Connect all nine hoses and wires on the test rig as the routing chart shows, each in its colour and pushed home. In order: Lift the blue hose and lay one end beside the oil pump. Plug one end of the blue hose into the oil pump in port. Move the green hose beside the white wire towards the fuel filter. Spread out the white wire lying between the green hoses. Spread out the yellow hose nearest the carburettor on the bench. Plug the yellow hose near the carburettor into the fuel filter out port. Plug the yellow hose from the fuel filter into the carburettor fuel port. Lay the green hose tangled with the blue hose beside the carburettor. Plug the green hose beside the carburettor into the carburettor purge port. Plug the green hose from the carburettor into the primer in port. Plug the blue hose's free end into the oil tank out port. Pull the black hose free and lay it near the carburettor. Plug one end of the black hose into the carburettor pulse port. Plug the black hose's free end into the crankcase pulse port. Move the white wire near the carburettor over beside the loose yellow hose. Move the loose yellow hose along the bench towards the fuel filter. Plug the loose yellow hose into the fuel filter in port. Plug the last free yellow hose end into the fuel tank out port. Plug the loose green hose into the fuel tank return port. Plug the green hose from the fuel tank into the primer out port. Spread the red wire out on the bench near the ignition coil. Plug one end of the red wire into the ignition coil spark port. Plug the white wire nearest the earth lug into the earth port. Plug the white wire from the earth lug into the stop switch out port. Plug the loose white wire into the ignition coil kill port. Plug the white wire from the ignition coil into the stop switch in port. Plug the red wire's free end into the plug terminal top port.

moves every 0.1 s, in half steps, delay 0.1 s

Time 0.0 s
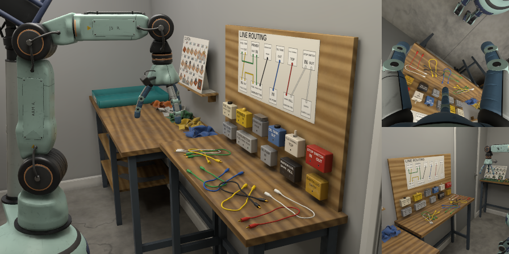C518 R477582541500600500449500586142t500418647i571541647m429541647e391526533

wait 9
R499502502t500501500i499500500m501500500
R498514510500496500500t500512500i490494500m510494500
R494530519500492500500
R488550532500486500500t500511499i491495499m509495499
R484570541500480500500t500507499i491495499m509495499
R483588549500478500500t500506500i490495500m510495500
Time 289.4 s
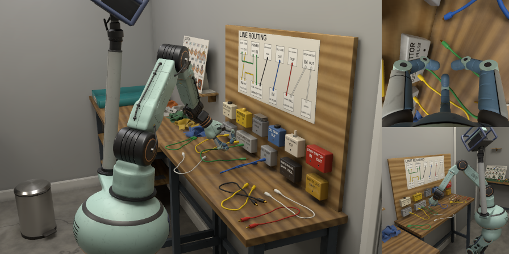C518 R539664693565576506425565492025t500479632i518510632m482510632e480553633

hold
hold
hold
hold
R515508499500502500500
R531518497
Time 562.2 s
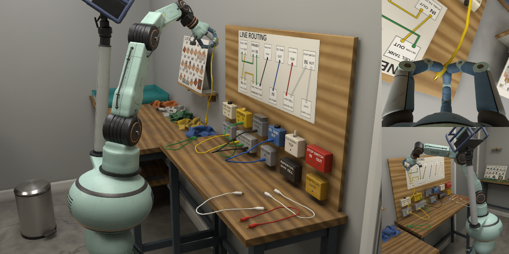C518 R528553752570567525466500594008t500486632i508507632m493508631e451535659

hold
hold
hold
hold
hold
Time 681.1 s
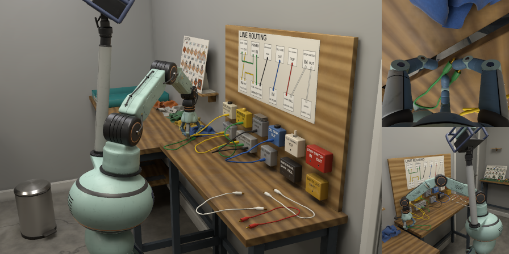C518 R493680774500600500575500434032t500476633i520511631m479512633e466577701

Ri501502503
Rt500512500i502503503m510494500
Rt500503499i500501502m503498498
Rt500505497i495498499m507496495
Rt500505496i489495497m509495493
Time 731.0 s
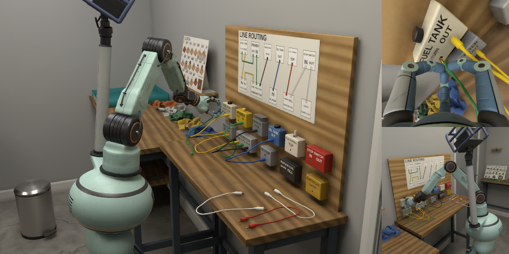C518 R532642761579551535454586480008t500490632i512507634m488504634e462550680

hold
R500502500496498507500
R498502500492496515500
R498502500491496519500m503500498
R499502498491496520500
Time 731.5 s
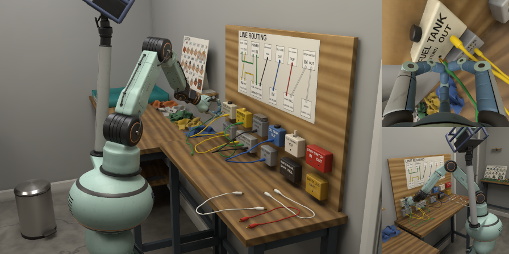C518 R532642761576556535450583477008t500490632i513507635m488504634e462549679

R498502500491494520500
R498500500492494517500
R500498500495496511500
R500500500
hold
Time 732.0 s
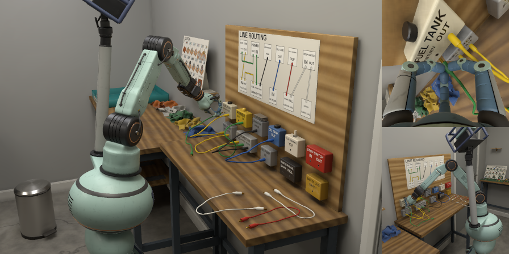C518 R531643761564569533438572468008t500490632i512507635m488504634e463548676

hold
hold
R510498500498492501500
R520498503498486501500
R516502502500488502500
R505506503
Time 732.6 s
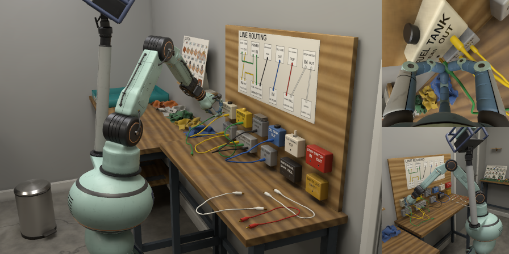C518 R533643762562570536440571464008t500490632i512507635m488504634e464548676

R503506505
R504508507
R504508507500500500500
R503506505500500498500
R505500503504502493500
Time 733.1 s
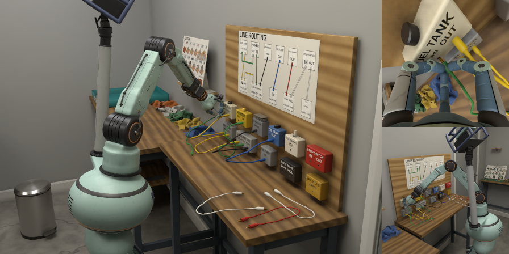C518 R534644763561571537440571463008t500490632i512507635m488504634e465549677

R506496501509502488500
R506494499510502484500
R504494499510504484500
R504496501507502489500t500499500i498497498m503501498
Rm504501498
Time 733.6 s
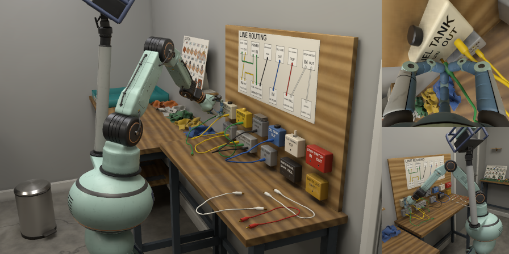C518 R535643763569561539447579469009t500490632i511508634m487505634e464549677

R500502500500500502500i497496497
R500502500m505500498
Ri496496496m506500497
Ri495496496
Rm506501497
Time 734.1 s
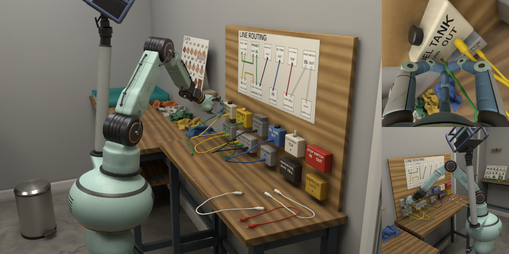C518 R535643763569561538447579470009t500489632i512507634m488505634e464549678

Ri494496496m507501497
Rm507501496
R504498499502498499500i493495495m508501496
R506498499503496497500
R506498499i492495494m509501495
Ri492494494
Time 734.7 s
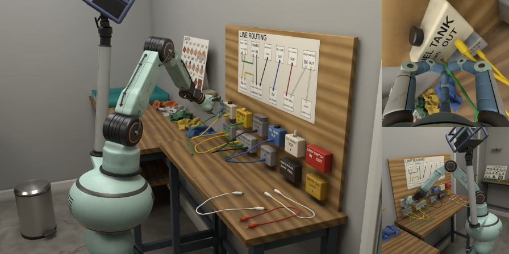C518 R535643763570560539448580471009t500489632i512507634m488506634e464549677

Ri491494494m510500495
Ri491493493m511500494
hold
Ri490493492
Rm512499493
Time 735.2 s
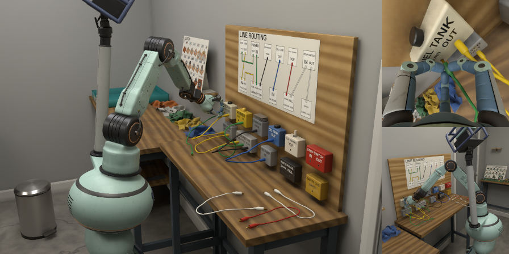C518 R535643762570560540448580471010t500489632i512507634m488506634e464549677

R506498501i489493492
R508498502m513499492
R510498502i488492491
R509498504m514499492
R509500504i487491490m514499491
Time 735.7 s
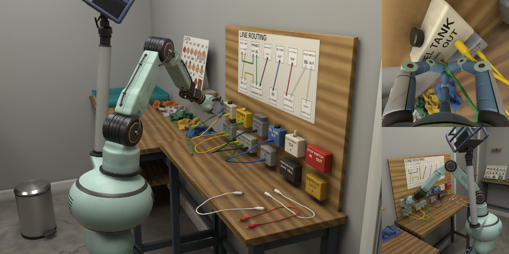C518 R535643762570560540448580471010t500489632i512507634m488506634e464549677

R511500505m515499491
hold
R512500503i486491490
R511500505i486490489m516498491
R511500505m516498490
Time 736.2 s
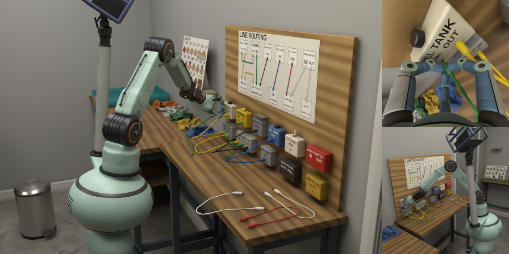C518 R536643763570560540448580470009t500489632i512507634m488506634e465549677

Ri485490488
R511500505m517498490
Ri484490488
Ri484489487m517498489
Rt500504501i489493492m511499494
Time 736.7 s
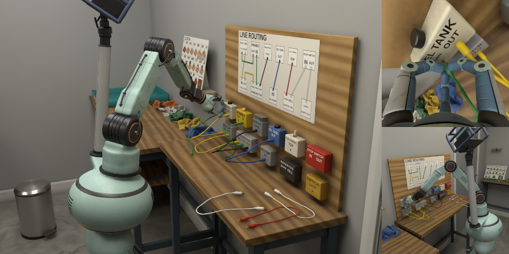C518 R536643763570560539448580470009t500490632i512507634m488506633e465550678

R510500502503500495500i496497497m504500498
R510498502507502487500t500504501i497499499m502500499
R510500502510502484500t500502498i494496496m506497496
R508502502511504482500t500509493i485490488m516491488
R508502502511504482500t500515487i477485478m525487478
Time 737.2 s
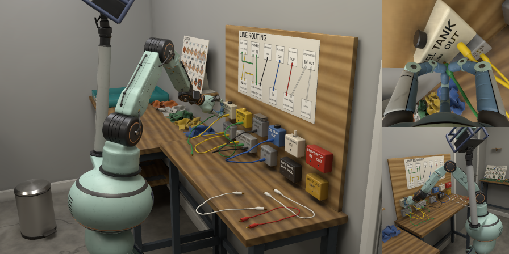C518 R536642763575553540453585475007t500493633i512508634m487506634e464550679

R508502502509504481500t500516486i474484474m528486474
R508502502508502483500i474483473
R507502504507500487500t500514489m528488473
R506504508506500493500t500511492m525491477
R508504510i477482474
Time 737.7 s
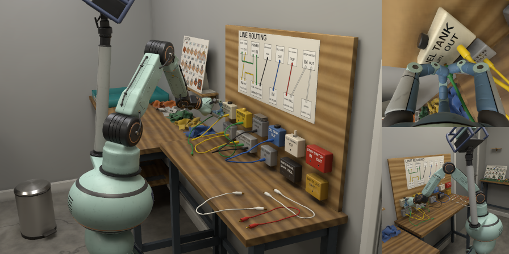C518 R537641762583539540465592482000t500499627i508509633m490500631e464553682

R508506508
R511508507
R511506507
R513504507
hold
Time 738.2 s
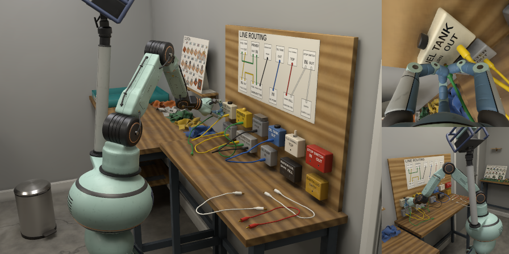C518 R537641762583538540465592483000t500499627i508509633m490500631e464554683

R512502511
Ri477482475
R513504513
hold
R514504512
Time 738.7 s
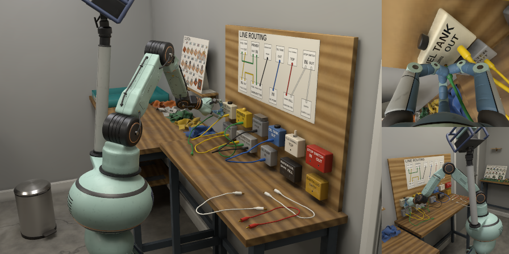C518 R537641762583539539465592483000t500499627i508509632m490500631e464554683

hold
R512504509
hold
R503504503500500500500
hold
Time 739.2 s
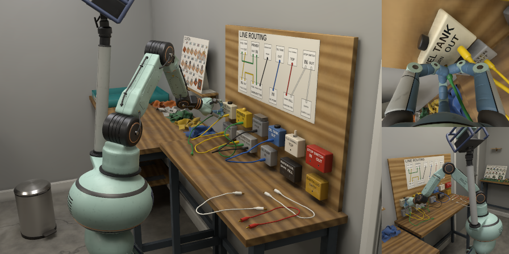C518 R538641762583539539465592483000t500499627i507509632m490500631e464554683

Rt500512491
Rm526492476
Rt500513490
Rt500512490i478484476m524490477
Rt500505495i485488484m517494485
R501504504t500491502i499496495m503502496
R493506504504504491500t500483504i508502500m493507500
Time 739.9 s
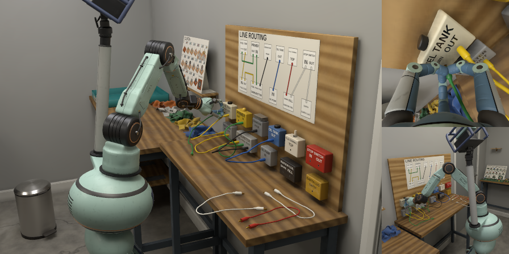C518 R537641762584539538465592483000t500498628i507508632m490499632e464553683

R485508504509508481500t500484505i510502501m493508501
R481510504509508480500i511505503m493507502
R482512500509508481500i509506503m497507502
R490506498507506489500i507506502
R496504499i505505502m501503500
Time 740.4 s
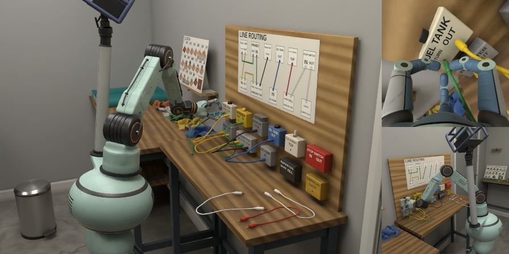C518 R534643762591525534477597490022t500481633i517508632m483508633e463558689

hold
Ri502503501
Ri501502501
Ri500502500
Ri499501500
Rt500505500i496499500m504497500
Ri496497500
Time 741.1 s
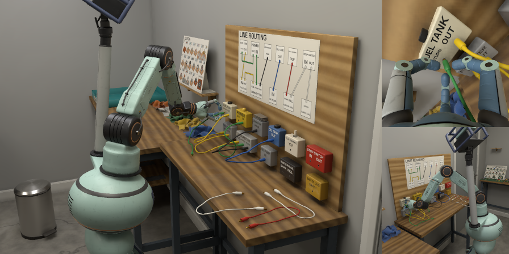C518 R534643762591524534478597491025t500481633i519511633m483510633e462559689

Ri496497500m504497500
Rt500504500i495497500m505497500
Rt500504500i495497499m505498500
Rt500504500i495497499m505498500
Rt500505500i495497500m500500499
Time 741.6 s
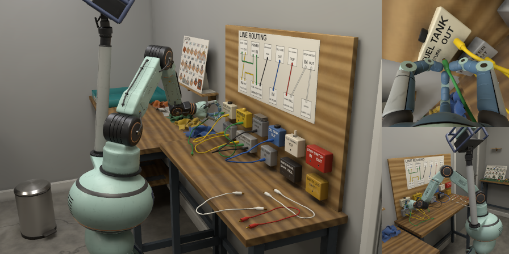C518 R534643762591524534477597491013t500487633i514508633m489506633e462559689

Rt500505500i499500499
Rt500505500
Rt500501499i498499498m501500499
Rt500506495i489493493m510494493
Rt500512489i480488484m519489484
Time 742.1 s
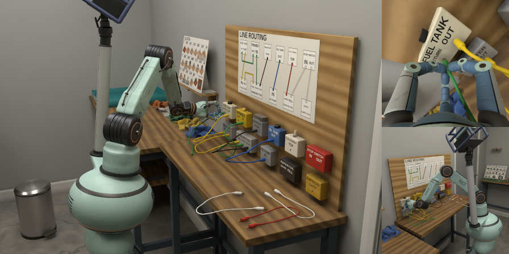C518 R534642762591524534478597491007t500493633i512508633m488507633e462559689

Rt500518484i474485475m525486475
R504498501
R506498501t500516486i476486477m524487478
R507496504t500517485i475484474m526486475
R509498504t500513490i477485476m524492480
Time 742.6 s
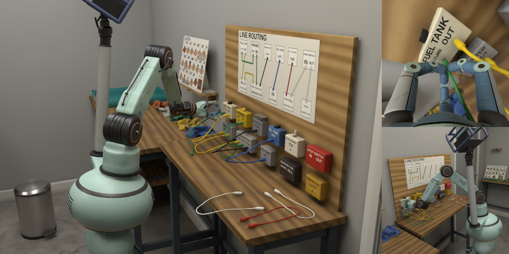C518 R534642762591524534477597491000t500498629i508507632m490500630e462559689

R509500506t500512491i482486483m523492482
R511500507t500513490i482486482m523492481
R502502500500500500500
hold
Ri482485481m524492480
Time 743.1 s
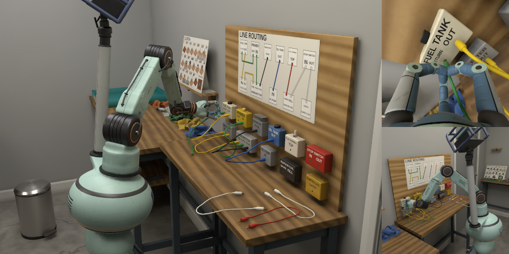C518 R534642762591524534477597491000t500498628i504507629m491500630e462558689

hold
hold
hold
hold
hold
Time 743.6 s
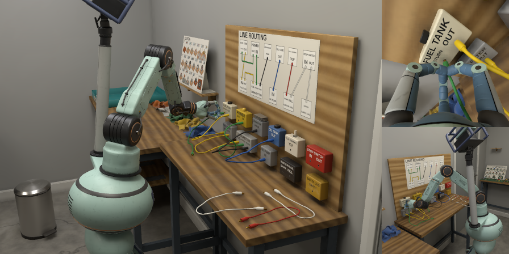C518 R534642762591524534477597491000t500498629i504507629m491500630e462558689

hold
hold
hold
hold
R507502504
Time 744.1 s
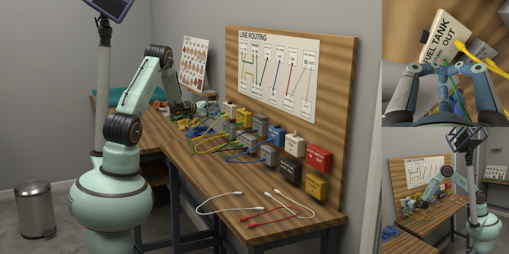C518 R534642762591524534477597491000t500498629i504507629m491500630e462558689

R511502505502502500500
R513502505
R515502506i482485481
R515502508
R516504510
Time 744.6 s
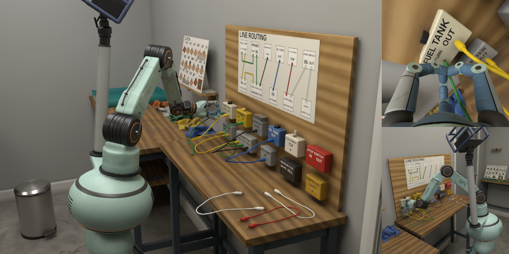C518 R534642762591524533477597492000t500498628i503507629m491500630e462559689

R519506509t500513490
R521506507
R521506505
R523504506
R523500508
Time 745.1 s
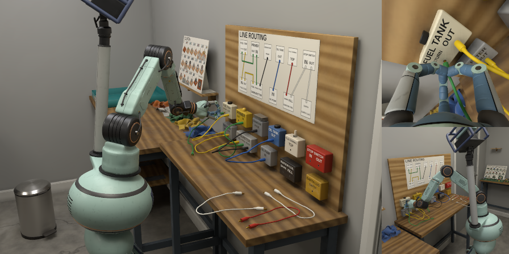C518 R534642762591525534477597492000t500498628i503508628m491500629e463559689

R522498511
R520502511
R520504511i484483483
hold
hold
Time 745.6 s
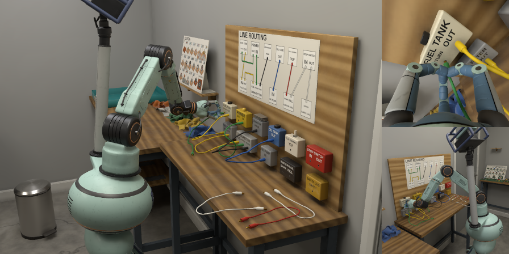C518 R534641762591525534477597491000t500499628i502508628m491500629e463559689

hold
R520502511
R520498511
R520498513
R517502516
R517504516
R517508514
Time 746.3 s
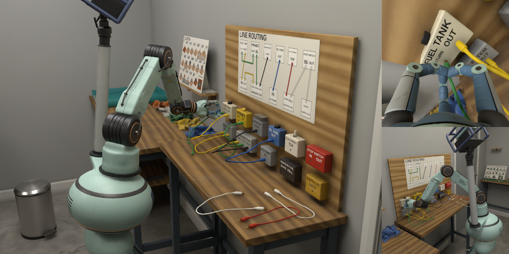C518 R534641762591525533477597491000t500499628i503508628m491500629e463559689

R518510512
R518512511
R519512509
R519510505
R520508503
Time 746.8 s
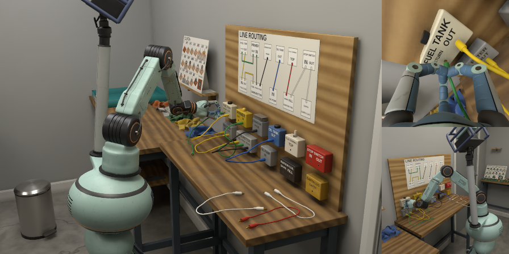C518 R534642762591524534477597492000t500498628i502508628m491500629e463559689

R520504503
R519500505i484484483
hold
R517502508
R516504510
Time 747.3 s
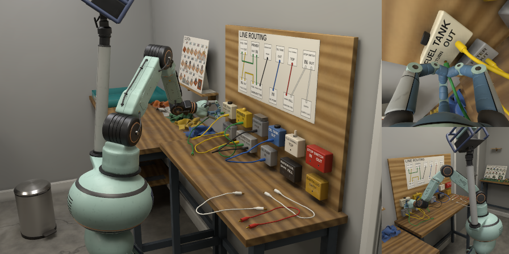C518 R534641762591525534477597492000t500499628i502508628m491500629e463558689

hold
R516504510
hold
hold
hold
